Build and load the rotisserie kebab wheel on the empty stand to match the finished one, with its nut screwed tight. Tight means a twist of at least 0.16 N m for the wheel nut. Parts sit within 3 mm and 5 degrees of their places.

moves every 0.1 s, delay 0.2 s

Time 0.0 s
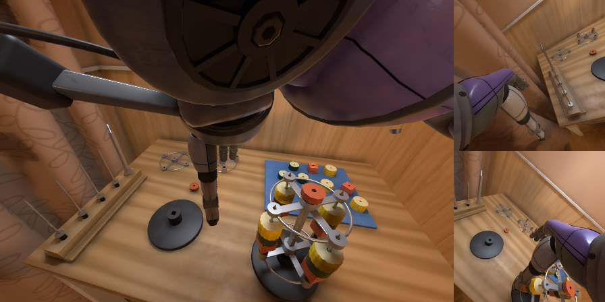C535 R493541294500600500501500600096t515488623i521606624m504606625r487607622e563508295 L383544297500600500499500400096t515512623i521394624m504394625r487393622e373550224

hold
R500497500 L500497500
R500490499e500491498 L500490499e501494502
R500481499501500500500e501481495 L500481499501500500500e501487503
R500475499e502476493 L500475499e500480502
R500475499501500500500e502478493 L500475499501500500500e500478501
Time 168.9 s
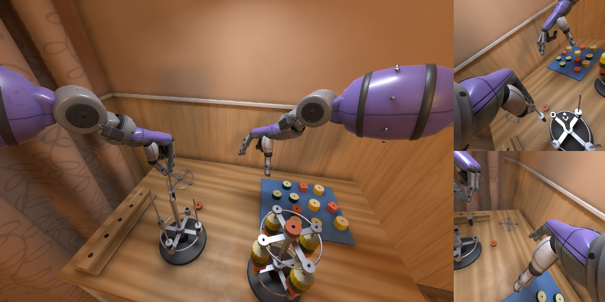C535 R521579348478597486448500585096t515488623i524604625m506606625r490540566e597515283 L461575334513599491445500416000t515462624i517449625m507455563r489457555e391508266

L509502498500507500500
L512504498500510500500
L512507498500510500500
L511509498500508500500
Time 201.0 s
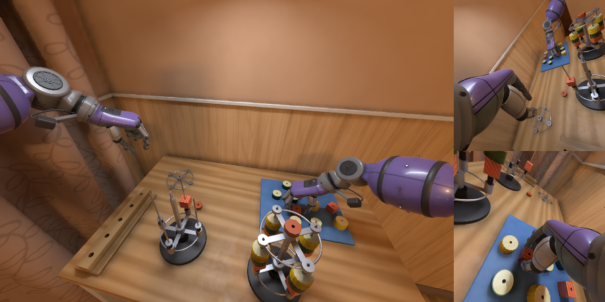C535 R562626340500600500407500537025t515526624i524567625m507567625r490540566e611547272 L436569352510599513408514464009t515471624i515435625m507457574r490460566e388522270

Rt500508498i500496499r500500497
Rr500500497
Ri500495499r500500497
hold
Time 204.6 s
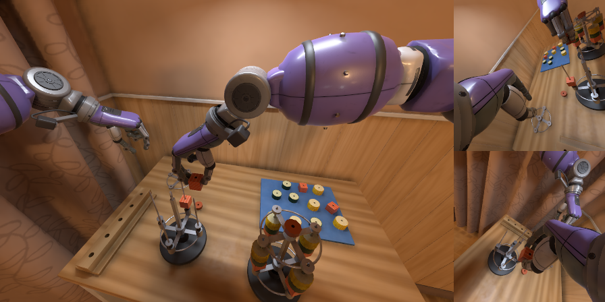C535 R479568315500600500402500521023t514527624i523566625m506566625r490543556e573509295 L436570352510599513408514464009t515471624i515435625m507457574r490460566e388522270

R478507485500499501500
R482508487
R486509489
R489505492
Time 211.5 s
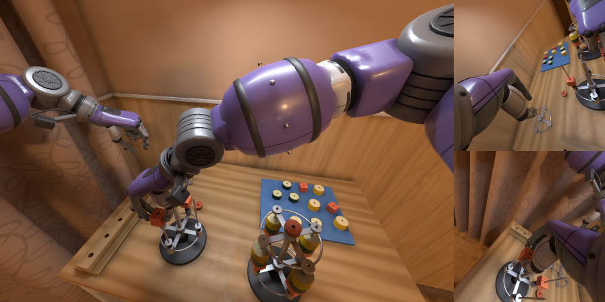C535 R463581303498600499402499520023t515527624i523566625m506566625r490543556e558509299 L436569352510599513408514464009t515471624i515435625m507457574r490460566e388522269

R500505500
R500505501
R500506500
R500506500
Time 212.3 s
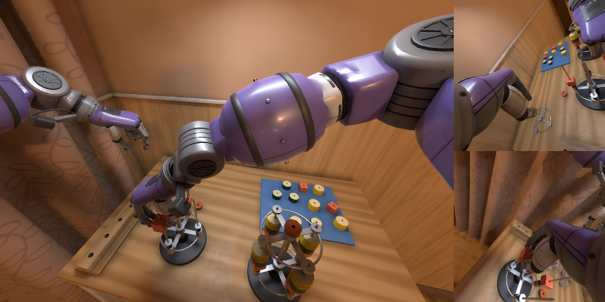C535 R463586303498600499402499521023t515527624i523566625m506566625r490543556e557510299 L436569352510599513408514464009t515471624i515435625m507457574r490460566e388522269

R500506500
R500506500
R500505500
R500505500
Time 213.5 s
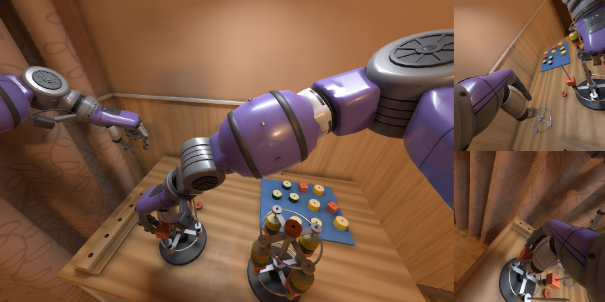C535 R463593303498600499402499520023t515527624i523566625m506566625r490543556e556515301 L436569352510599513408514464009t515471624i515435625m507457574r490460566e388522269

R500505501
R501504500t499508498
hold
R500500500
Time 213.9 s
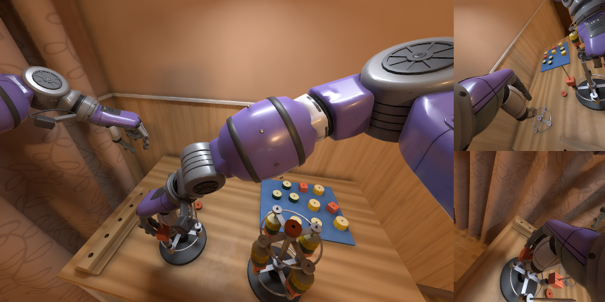C535 R463596303498600499402499520023t515527624i523566625m506566625r490543556e556517301 L436569352510599513408514464009t515471624i515435625m507457574r490460566e388522269

hold
hold
Rt500504499i500498499m500498499
Rt501500500i500499500m500499500
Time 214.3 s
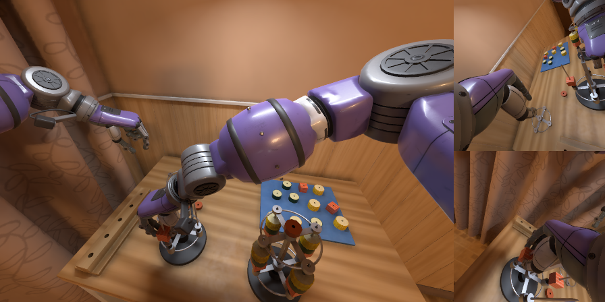C535 R463596303498600499402499521023t514527624i523566625m506566625r490543556e556517301 L435569352510599513408514464009t515471624i515435625m507457574r490460566e388522269

Rt500499500i500501500m500501500
Rt500499500i500502500m500502500
Rt500498500i500503500m500503500
Rt500497500i500503500m500503500
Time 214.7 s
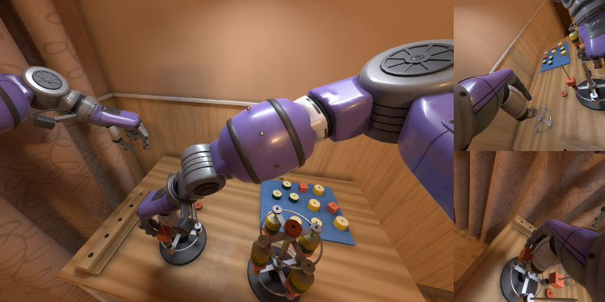C535 R463596303498600499402499521026t514525624i523567625m506568625r490543556e556517301 L436569352510599513408514464009t515471624i515435625m507457574r490460566e388522269

Rt500494500i500506500m500506500r500499504
Rt501495500r500499505
Rr500499505
Rr500499505
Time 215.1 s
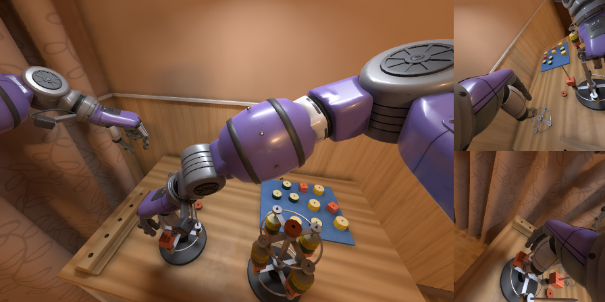C535 R463596303498600499402499521037t514521624i523573625m506573625r490542559e556517301 L436569352510599513408514464009t515471624i515435625m507457574r490460566e388522269

Rr500499505
Rr500499504
hold
hold
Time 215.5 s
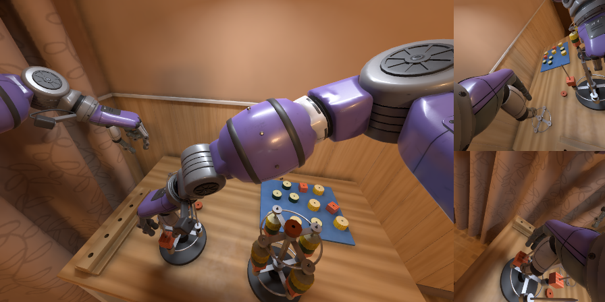C535 R463596303498600499402499521039t515519624i523574625m506574625r490541565e556517301 L436569352510599513408514464009t515471624i515435625m507457574r490460566e388522269

R500495500t500499500i500501500m500501500
R500490500
R500484500e501486495
R500480500
R500473500
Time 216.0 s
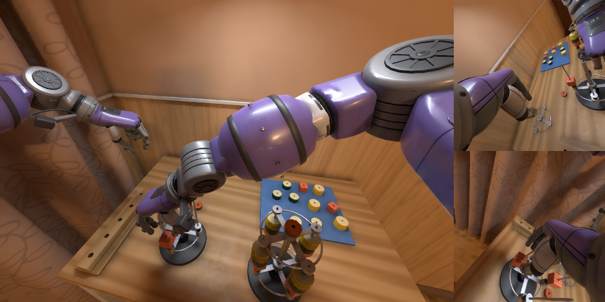C535 R463593303498600499402499521041t515519624i523575625m506575625r490540566e556513300 L436569352510599513408514464009t515471624i515435625m507457574r490460566e388522269

R500470500
R500463501
R503462502
R512471509500503500500e516488492
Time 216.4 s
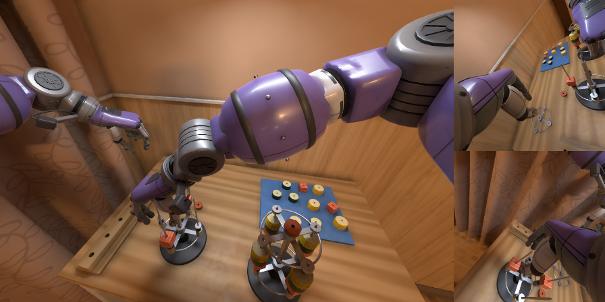C535 R463581304498600499402498521041t515519624i523575625m506575625r490540566e559507298 L436570352510599513408514464009t515471624i515435625m507457574r490460566e388522270

R523482517500506500500e522492492
R530493521500507499500
R534499524500507499500
R535501525500508499500
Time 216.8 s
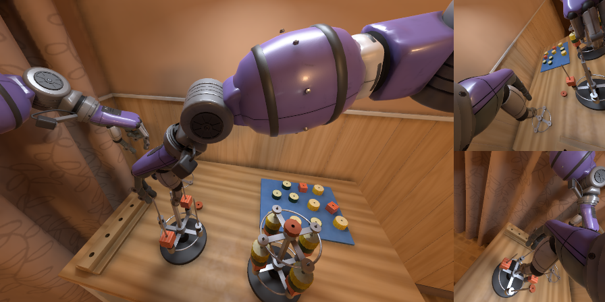C535 R470570309498600499404498526041t515519624i523575625m506575625r490540566e568504295 L436570352510599513408514464009t515471624i515435625m507457574r490460566e388522270

R535502525500508499500
R534501525500508499500e524503491
R533501526500509500500e522503491
R534501526501509500500e521505491
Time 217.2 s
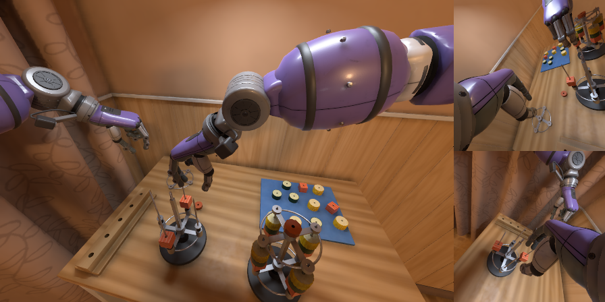C535 R486570319499600499407500537041t515519624i523575625m506575625r490540566e580507291 L435569352510599513408514464009t515471624i515435625m507457574r490460566e388522269

R534502525500508499500e520506491
R535502525500508499500e518506491
R537504524500508499500e519508491
R539505521500508499500e520508489
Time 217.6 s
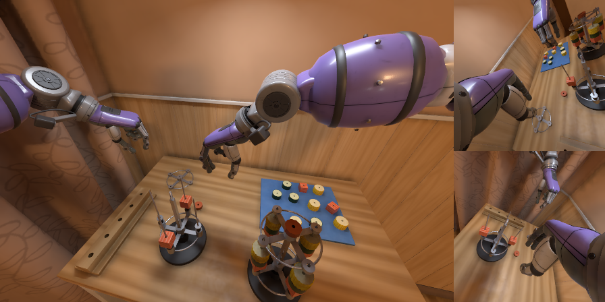C535 R501570330499600499413500549041t515519624i523575625m506575625r490540566e589509287 L436569352510599513408514464009t515471624i515435625m507457574r490460566e388521269

R540507516500508499500e521508487
R541510511501508499500e523509484
R542515506500507500500e524511483
R542513503500507500500
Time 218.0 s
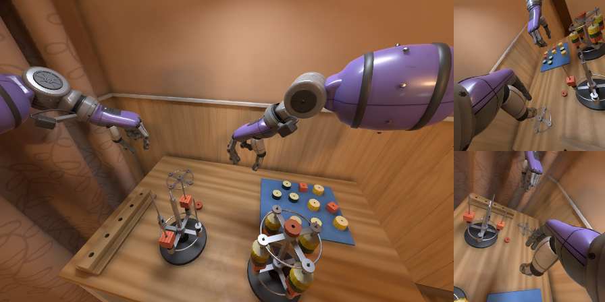C535 R518573339500600500419500559041t515519624i523575625m506575625r490540566e599514282 L436569352510599513408514464009t515471624i515435625m507457574r490460566e389522269

R541514502500507499500
R540512502501507500500
R540514501500507500500
R540515501500507500500e516509482
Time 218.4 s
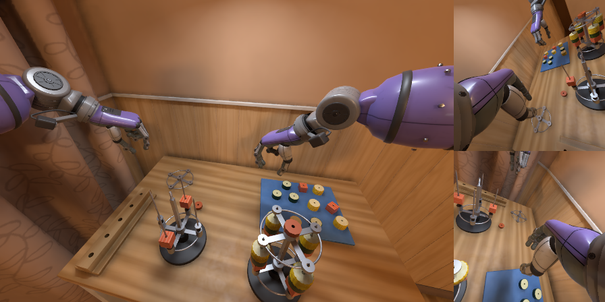C535 R536579340500600500426500568041t515519624i523575625m506575625r490540566e609519273 L435569352510599513408514464009t515471624i515435625m507457574r490460566e388522269

R539515502500507499500
R541514501500507499500
R542510502500507500500
R541513502499507500500
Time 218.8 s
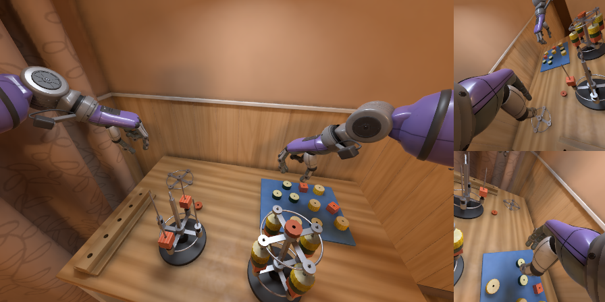C535 R554585340500600500434500575041t515519624i523575625m506575625r490540566e616523264 L435569351510599513408514464009t515471624i515435625m507457574r490460566e388522269

R540514502500507500500e508508484
R540514502500507500500e507506485
R540513502500507499500
R543518501500507499500
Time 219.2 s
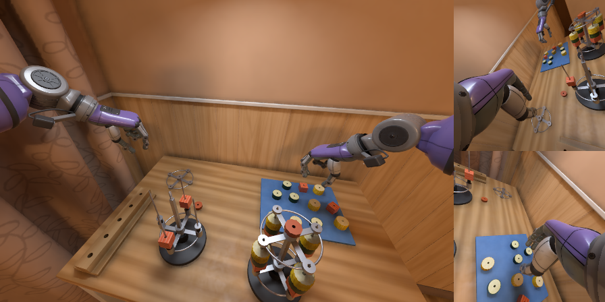C535 R572590341499600500442500582041t515519624i523575625m506575625r490540566e620527256 L435568351510599513408514464009t515471624i515435625m507457574r490460566e388521269

R540515501501507500500
R534522500500506500500
R526528500500505499500
R515529501
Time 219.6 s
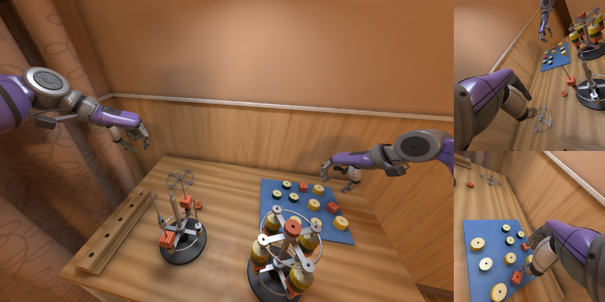C535 R588598342500600500450500587041t515519624i523575625m506575625r490540566e622532253 L436569352510599513408514464009t515471624i515435625m507457574r490460566e388522269

R506527501
R501524501500500500500
R500520501
R499515500
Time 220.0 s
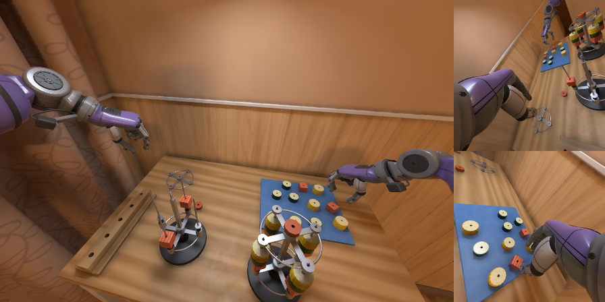C535 R596611342500600500454501589041t515519624i523575625m506575625r490540566e621536255 L435569352510599513408514464009t515471624i515435625m507457574r490460566e388522270

R499510500
hold
hold
R500500500
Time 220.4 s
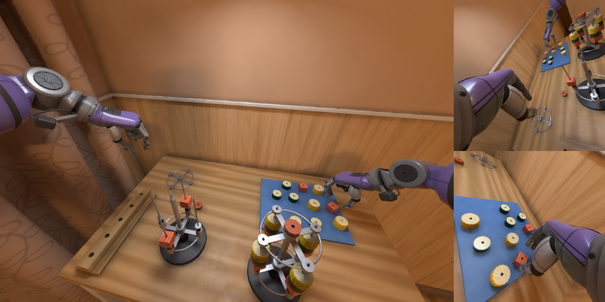C535 R595617342500600500454500589041t515519624i523575625m506575625r490540566e621537256 L436569352510599513408514464009t515471624i515435625m507457574r490460566e388522270

hold
R500502500
R500509500
R500517500
R500519500
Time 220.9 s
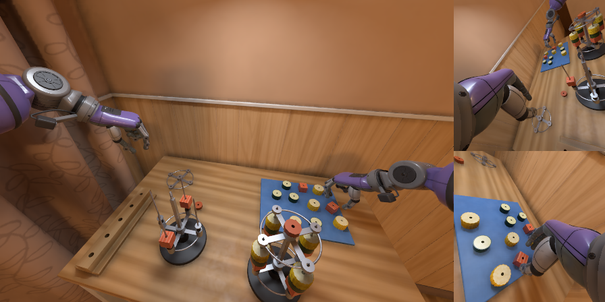C535 R595619342500600500454500589041t515519624i523575625m506575625r490540566e621538257 L435569352510599513408514464009t515471624i515435625m507457574r490460566e388522270

R501517500
R500510500
hold
hold
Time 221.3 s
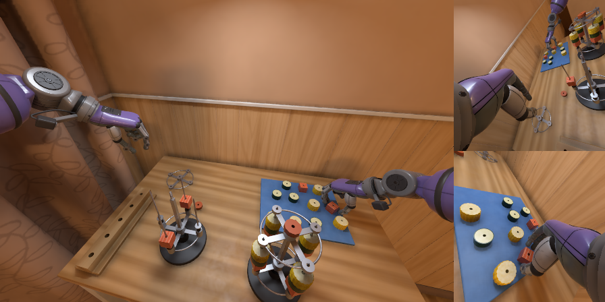C535 R595626342500600500454500589041t515519624i523575625m506575625r490540566e619541259 L436569352510599513408514464009t515471624i515435625m507457574r490460566e388522270

hold
Rt500505500i500496500m500495500
Rt500511500i500490500m500489500
Ri500490500
Rt501503500i500500501m500499500
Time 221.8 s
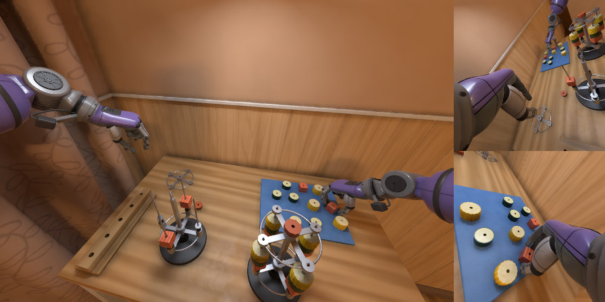C535 R595626342500600500454500589032t515523624i523570625m506570625r490540566e620541259 L436569352510599513408514464009t515471624i515435625m507457574r490460566e388522270

Rt501506499i500500499m500499499r500500498
Rt501509498i500498499m500498498r500500497
Rt500507498m500496498r500500497
Rt500507498i500495499m500495498r500500497
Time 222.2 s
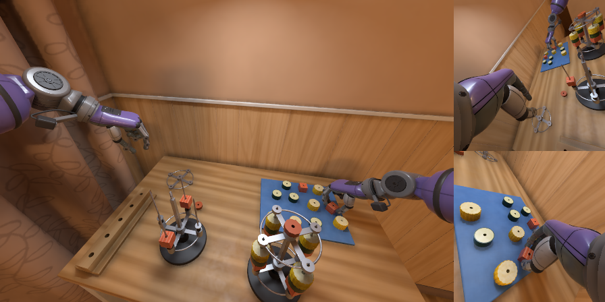C535 R595626342500600500454500589024t515528624i524568625m506568625r490540564e620541259 L436569352510599513408514464009t515471624i515435625m507457574r490460566e388522270

Rm500495499r500500497
Rr500500497
Rr500500497
R500497500
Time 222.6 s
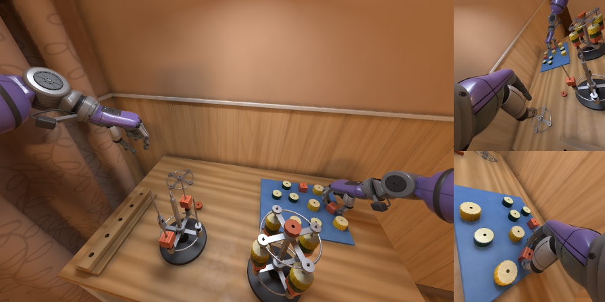C535 R595626342500600500454500589024t515528624i524567625m506567625r490541560e620541259 L436569352510599513408514464009t515471624i515435625m507457574r490460566e388522270

R500493500t500508498i499497500r500501497
R500487500
R499482500
R499476500r500501499
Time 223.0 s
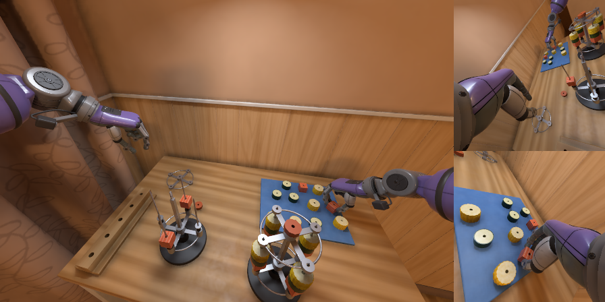C535 R596622342500600500454500589023t515528624i524567625m506567625r490541557e620539258 L436569352510599513408514464009t515471624i515435625m507457574r490460566e388522270

R499471500
R494467500500501500500
R487465499500502500500
R477467499500503500500e501487497
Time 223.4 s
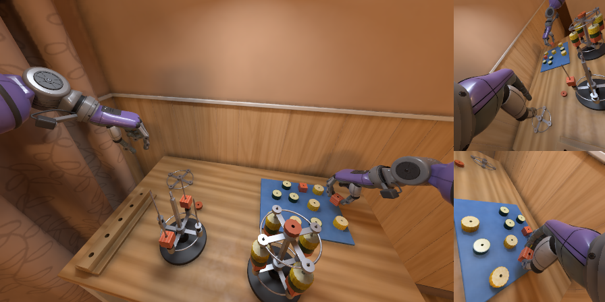C535 R594610342501600500455500589023t515528624i523567625m506567625r490542556e622536254 L436569352510599513408514464009t515471624i515435625m507457574r490460566e388522270

R467475499499504500500
R461480499499505500500
R460482499500505500500
R460482499500505501500
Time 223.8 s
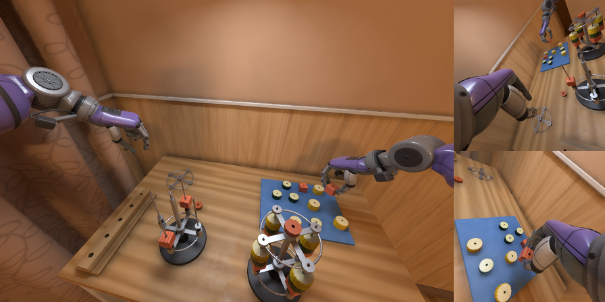C535 R581598341501600500460501592023t515528624i523567625m506567625r490542556e621531254 L435569352510599513408514464009t515471624i515435625m507457574r490460566e388522269

R460482498500505501500
R461483498500506500500e490487517
R460483498500506500500e488485519
R460483498500505500500e486486521
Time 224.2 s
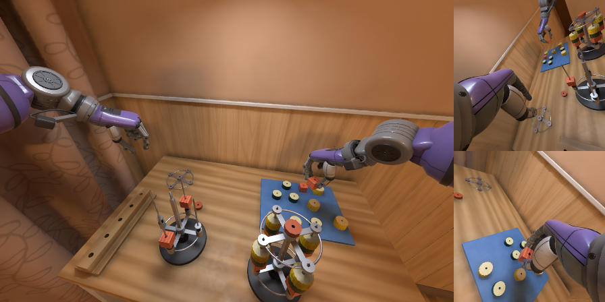C535 R564590341501600500468500595023t515528624i523567625m506567625r490542556e618527261 L436569352510599513408514464009t515471624i515435625m507457574r490460566e388522269

R459484497499505500500e484487523
R460483498500505501500e482485523
R460482498500505501500
R461483499500505500500
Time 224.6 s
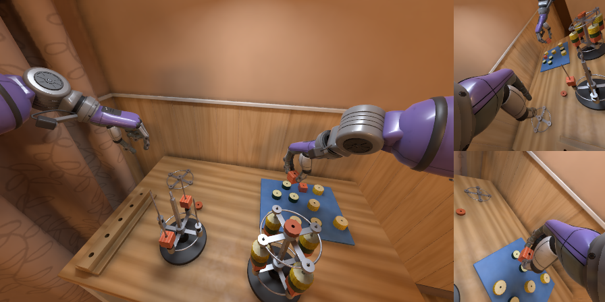C535 R546583340500600500475500597023t515528624i523567625m506567625r490542556e611521270 L436569352510599513408514464009t515471624i515435625m507457574r490460566e388522270

R460481500500505500500
R461484500500505500500
R461483499500505500500e468482521
R462485496500506500500
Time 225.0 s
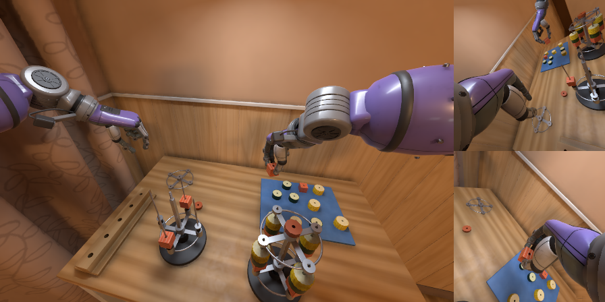C535 R529575339500600500483500599023t515528624i523567625m506567625r490542556e600514281 L436569352510599513408514464009t515471624i515435625m507457574r490460566e388522269

R460486491500507500500
R462491486500507500500
R463493483500508500500e464485513
R463496479500509500500e461485512
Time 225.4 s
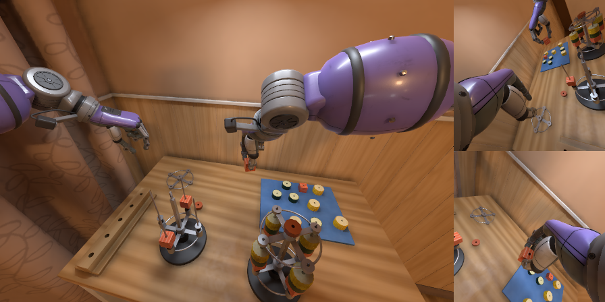C535 R512570336500600500493500600023t515528624i523567625m506567625r490542556e585508289 L435570352510599513408514464009t515471624i515435625m507457574r490460566e388522270

R464498476500510500500e460487511
R466501475500510500500
R469499476500509500500
R471501477500508500500
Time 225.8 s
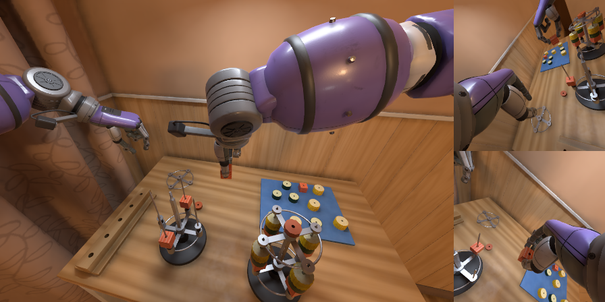C535 R498569328500600500506500600023t515528624i523567625m506567625r490542556e572503293 L435570352510599513408514464009t515471624i515435625m507457574r490460566e388522270

R474503481500507500500
R478504484500505500500
R483505487499503500500
R487505490499502500500i500496499r499501500
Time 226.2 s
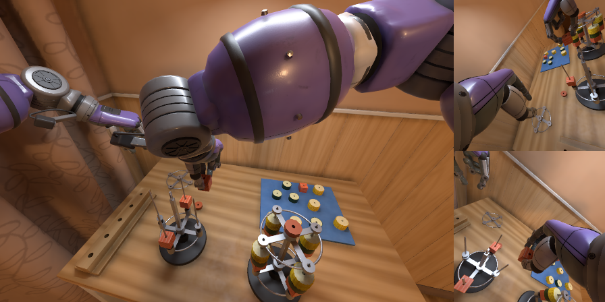C535 R485570317500600500518500598023t515528624i523567625m506567625r490542556e553501295 L435569352510599513408514464009t515471624i515435625m507457574r490460566e388522269

R490504493500502500500e486499499
R494503496e491498498
hold
R500502500
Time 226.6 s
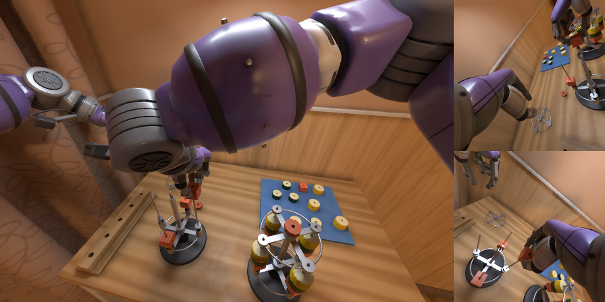C535 R480571314500600500521500598023t515528624i524567625m506567625r489543556e547500295 L435569352510599513408514464009t515471624i515435625m507457574r490460566e389521269

hold
hold
hold
hold
hold
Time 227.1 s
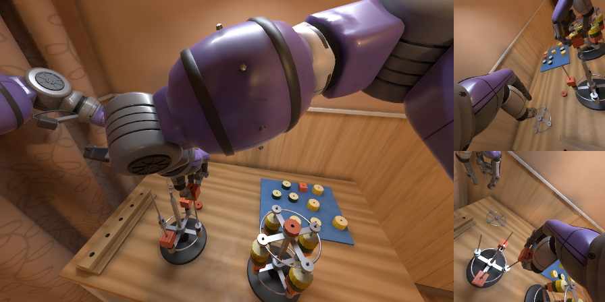C535 R480572315500600500521500598023t515528624i524567625m506567625r489543556e547501296 L435570352510599513408514464009t515471624i515435625m507457574r490460566e389522270

R501501501
R501502500
R500503500
R500504500
R500505500
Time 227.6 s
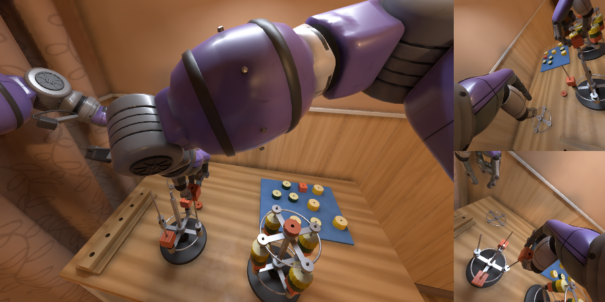C535 R480571315500600500521500598023t515528624i524567625m506567625r489543556e546500296 L434568352510599513408514464009t515471624i515435625m507457574r490460566e388520269

R500505500
R500506500
R500506500
R500506500
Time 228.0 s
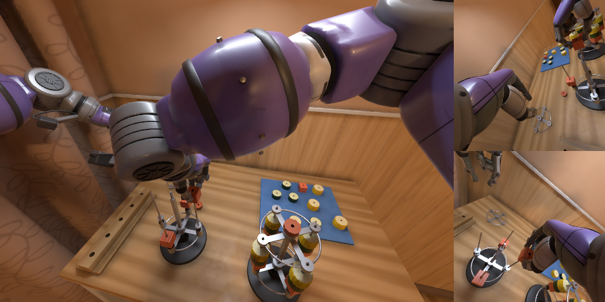C535 R480573315500600500520500598023t515528624i524567625m506567625r489543556e546501297 L434568352510599513408514464009t515471624i515435625m507457574r490460566e388520269

R500505500
R499505500
R499505500
R500506500
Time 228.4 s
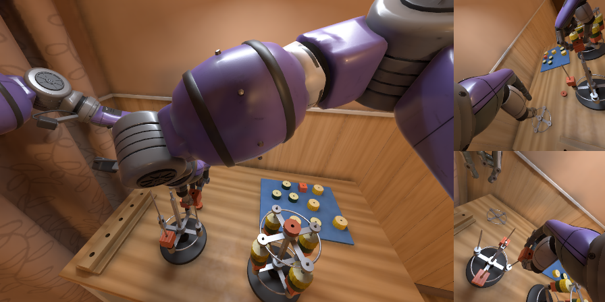C535 R479576315500600500520500598023t515528624i524567625m506567625r489543556e545502298 L434568352510599513408514464009t515471624i515435625m507457574r490460566e388520269

R501506500
R501506500
R500506500
R500506500
